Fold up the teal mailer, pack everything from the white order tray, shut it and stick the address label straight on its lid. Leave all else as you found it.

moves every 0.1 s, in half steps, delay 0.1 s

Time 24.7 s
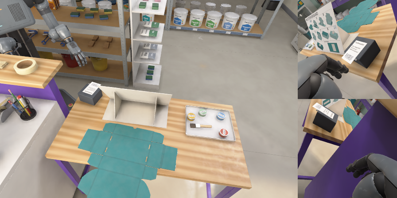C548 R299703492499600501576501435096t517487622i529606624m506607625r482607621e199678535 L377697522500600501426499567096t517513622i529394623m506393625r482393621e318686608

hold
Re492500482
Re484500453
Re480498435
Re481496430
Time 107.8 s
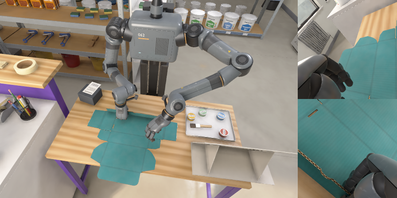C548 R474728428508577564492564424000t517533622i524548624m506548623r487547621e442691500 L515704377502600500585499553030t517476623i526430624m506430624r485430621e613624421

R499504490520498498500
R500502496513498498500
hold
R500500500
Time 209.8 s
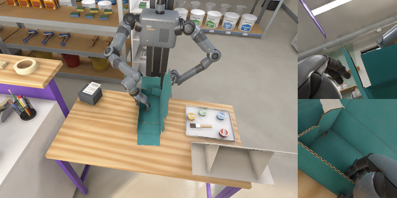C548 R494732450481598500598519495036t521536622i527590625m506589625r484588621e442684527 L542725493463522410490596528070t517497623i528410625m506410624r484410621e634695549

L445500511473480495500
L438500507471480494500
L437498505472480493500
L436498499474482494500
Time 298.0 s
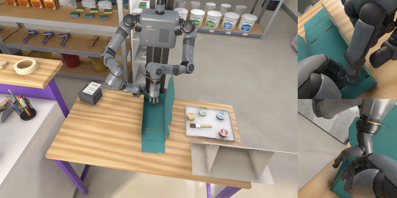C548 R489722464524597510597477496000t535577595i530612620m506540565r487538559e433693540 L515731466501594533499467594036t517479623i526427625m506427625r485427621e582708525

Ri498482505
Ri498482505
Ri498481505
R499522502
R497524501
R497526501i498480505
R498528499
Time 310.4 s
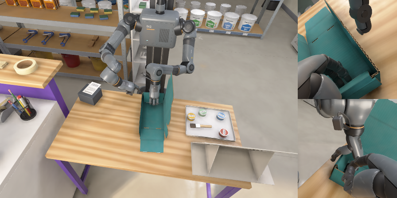C548 R476710459501597523600500498000t535577595i530610621m506540565r487538559e434679529 L515732466501595533500467595052t517487624i527419624m506419625r484419621e583708526

R505558508
R509546505502500501500
R521524501
R527508497 Li501493501
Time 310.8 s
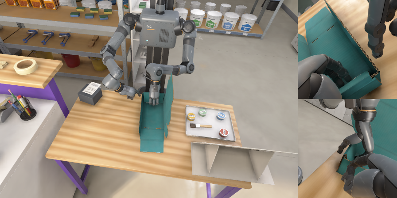C548 R477721460500597524600500498000t535577595i530610621m506540565r487538559e435683531 L515732466501595533500467595052t517487624i527419624m506419625r484419621e583708526

R522502499
R513500498
Ri500502499
R503502499
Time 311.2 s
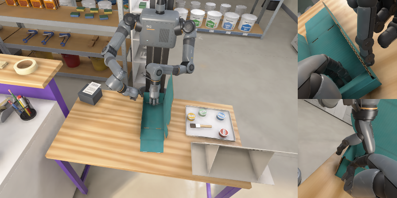C548 R482722460500597525600501498000t535577595i529608621m506540565r487538559e437684530 L515732466501595532500468595052t517487624i527419625m506419625r484419621e583708526

Ri500504499
Li501493500
Ri501505498 Lt500495500i500503500r500505500
Li500505500
Lt500495500r500499500
Ri501505498 Lt500496500i499506500r500498500
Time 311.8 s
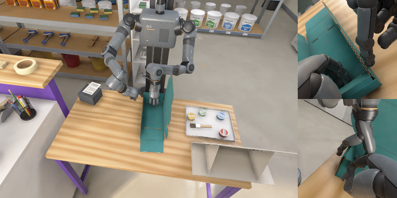C548 R482722460500597525600500498000t535577595i529608621m506540565r487538559e437684530 L515732465501595532499468595048t517484624i526421625m506419625r485421621e583708526

Ri501505498 Lt500501500i499506500
Ri501506498 Lt501490499i499507499m500504500r500502500
Lt502477495i499512497m500507499r500503500
Lt503467490i499516495m500509498r500505500
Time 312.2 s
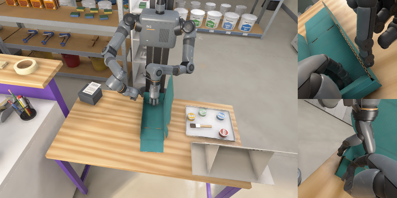C548 R482723460500597525600501498000t535577595i529610621m506540565r487538559e437684530 L515732465501595533499467595042t517482624i526426625m506420624r484420621e583708526

Ri500504498 Lt502475492i499514496r500505499
Ri500502499 L499498502t502482493i499515496m500510498r500505499
Ri500501499 L499494502t501489496i499515496r500504499
L498494503t502489496i499516495m500507499r500504500
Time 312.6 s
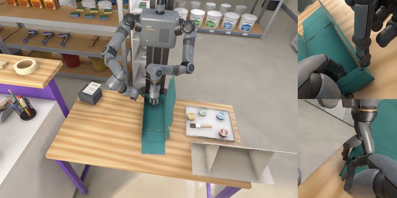C548 R482723460500597525600501498000t535577595i530613620m506540565r487538559e437684530 L515733466501594533499467594009t517459619i525436622m506430622r485426620e583708526

Ri500500499 Lt502486495i499518495m500506500
L499498502t502484494r500503500
Lt503482493i499517494m500505499r500503500
Ri500502500 Lt503480491i499518493m500506498r500503500
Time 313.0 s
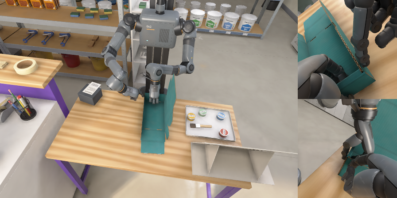C548 R482723460500597525600500498000t535577595i530612619m506540565r487538559e437684530 L515732466501594533499467594006t517461620i525439623m506437623r485430620e582708526

Lt503479491r500503500
Ri500500501 Lr500503500
Ri500498501
hold
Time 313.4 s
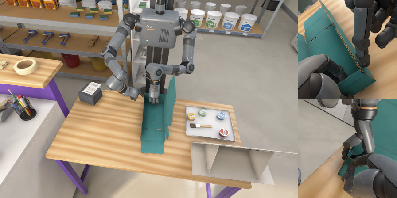C548 R482723460500597525600500498000t535577595i530613620m506540565r487538559e437684530 L515732466501594533499467594006t516461621i525439624m506437623r486433620e582708526

Ri500498500 Li498519493m500507498r500503500
R497484498i500499500
R491460492497502501500
R492440486494502499500 Lt503478491i498520492m500508497r500503500
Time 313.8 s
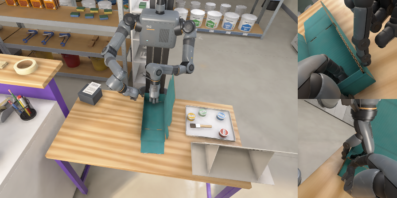C548 R482721460500597525600500498000t535577595i530610620m506540565r487538559e437684530 L515732466501594533499467594006t516461621i525440624m506438623r486436620e582708526

R499430486494502499500
R508428482495502497500e497468485
R517430475493500496500 Lt504476490m500508497r500503499
R521434473492500498500
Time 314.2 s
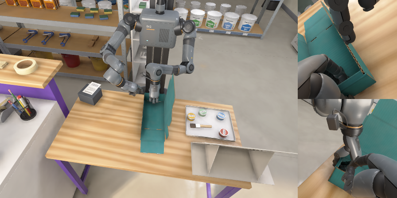C548 R482707457502598520600499496000t535577595i530610620m506540565r487538559e435678528 L514732466501594533499467594006t516462622i525441624m506439623r486438620e582708526

R523436472492500498500
R523434472492500498500
R522432474492500498500
R521434476492500498500
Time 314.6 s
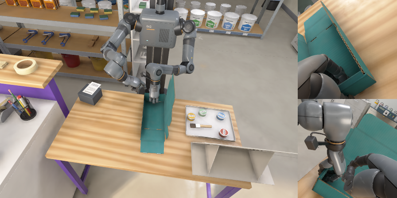C548 R486692450504599514600497496000t535577595i530610620m506540565r487538559e439671522 L514732466501594533499467594005t516462622i525441624m506439623r486438620e582708526

R521434476490500497500
R529436478490502497500 Lm500509496
R542440483492502498500
R553448489494500499500
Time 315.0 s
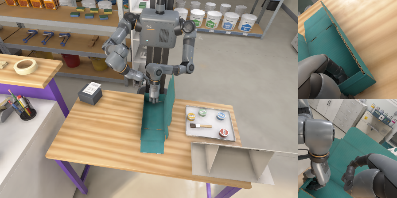C548 R492678445506600508600494496000t535577595i530610620m506540565r487538559e444663517 L514732466501594533500467594005t516462622i525441624m506439623r486438620e582708526

R558452497493500500500
R560454501493500500500
R560454501494500499500
R562460497495500497500
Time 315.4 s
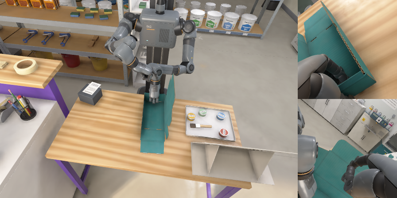C548 R504667443506600503600494496000t535577595i530610620m506540565r487538559e450658514 L515732466501594533500467594005t516462622i525441624m506439623r486438620e582708526

R566476495
R570492495
R571500493497500501500
R571506493
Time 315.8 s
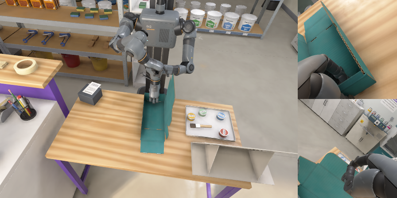C548 R519661442507600501600493497000t535577595i530610620m506540565r487538559e458653511 L515732466501594533500467594005t516462622i525441624m506439623r486438620e582708526

R568514496 Lm500510495
R552530498
R522554502e496526502
R501554503e484530504 L500500500
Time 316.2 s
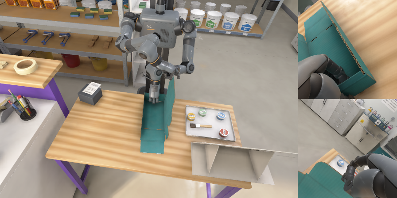C548 R533665441507600500600493497000t535577595i530610620m506540565r487538559e467653510 L515732466501594533500467594005t516462622i525441624m506439623r486438620e582708526

R495528501
hold
Lt504476490i499518493
hold
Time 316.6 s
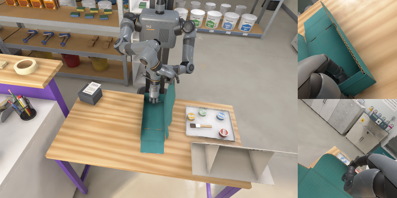C548 R533672441507600500600493497000t535578594i530610620m506540565r487538559e465657511 L514732466501594533500467594005t516462622i525441624m506439623r486438620e582708526

R500500500
R496500500
R487502499
R477502500
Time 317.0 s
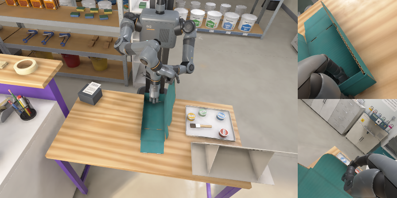C548 R533672441507600500600493497000t535578594i530610620m506540565r487538559e465657511 L515732466501594533500467594005t516462622i525441625m506439623r486438620e583708526

R471504502
R468504500 Lm500510494
R467502501
R468502502
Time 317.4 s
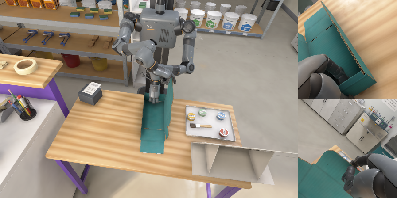C548 R527673441507600499600493496000t535578594i530611620m506540565r487538559e461658511 L515732466501594533500467594005t516462622i525441625m506439623r486438620e583708526

R468504502i500499501
R470504503
R467504504
R468504502i500498501
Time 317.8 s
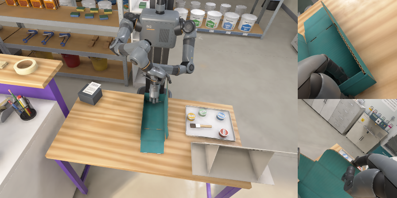C548 R520673442507600499600493497000t535578594i530611620m506540565r487538559e456660513 L515732466501594533500467594005t516462622i525441625m506440622r486439620e583708526

R468504502
R471502502
R482502499
hold
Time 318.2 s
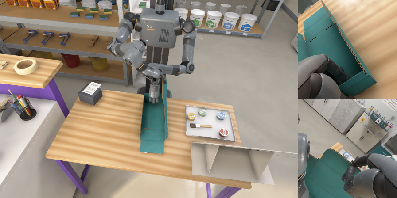C548 R514674442507600499600493497000t535578594i530611621m506540565r487538559e452662514 L515732466501594533500467594005t516462622i525441625m506440622r486439620e582708526

Ri500499500
R500500500
Ri500499500 Lt502482493i499513495m500508496r500501500
Ri500498500 Lt501494498i500504499m500503499
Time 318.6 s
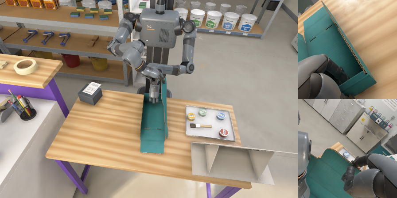C548 R513674442507600500600493497000t535578594i530610620m506540565r487538559e452662514 L515732466501594533500467594006t516463622i525441625m506440622r486439620e582708526

L500502500t500501500i500499500m500499500r500499500
Lt500501500i500499500r500498500
Ri500499501 Lt500501500i500498500m500497500r500497500
Lt500502500i500498500m500497500r500497500
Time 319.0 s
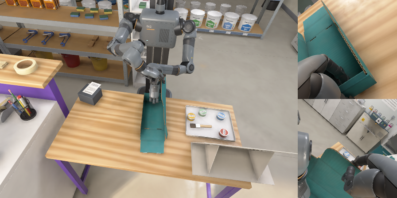C548 R513674442507600500600493497000t535578594i529609620m506540565r487538559e452662514 L515732466501594533500467594009t516465623i525440625m506439622r486438620e582708526

Lt500507500i501493500m500493501r499494500
Lt500509501i501491500m500492502r500495501
Li501492499m500494502r500497501
Li501495499
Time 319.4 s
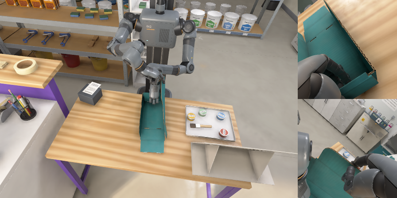C548 R513674442507600500600493497000t535578594i529609621m506540565r487538559e452661514 L515732466501594533499467594024t516472623i525431625m506431623r485432620e582708526

Ri500501500 Li500500499m500499501
Li500502501m500501501
Lm500502501
Lt501498499i500499500m500501500
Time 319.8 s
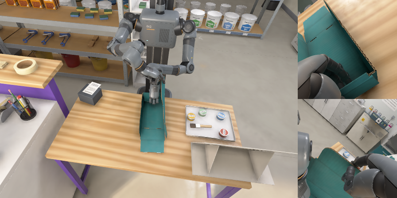C548 R513674442507600500600493497000t535578594i530610621m506540565r487538559e452661514 L515732466501594533500467594028t516474624i526430625m506430625r485431621e582708526

Lt501491498i500501499m500502499
Lr500501500
Ri500500499
L502498501i500501500
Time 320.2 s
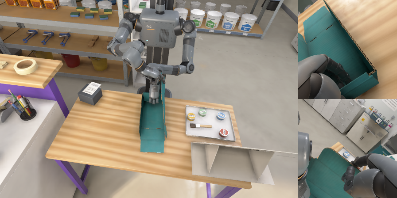C548 R513674442507600500600493497000t535578594i530610621m506540565r487538559e452661514 L515732466501594533500467594021t517468622i526431624m506431624r485431621e582708526

Lt500496500i500502500m500502500r500502500
L500500500t500495499m500502499
Ri500498501 Lt501494499i500503500m500503500r500503499
Lt501493498i500503499m500503499r500503499
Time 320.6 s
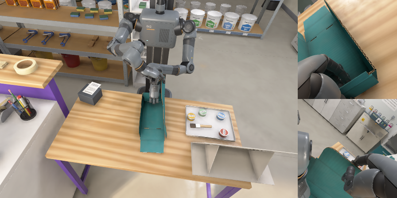C548 R513674442507600500600493497000t535578594i530610620m506540565r487538559e452661514 L515732466501594533500467594017t517466622i525433624m506432624r486432621e583708526

Lt501493498i500504499m500503499r500503499
Lt501492498i500504499m500504499
hold
Lt500493498i500503499m500503499r500503499
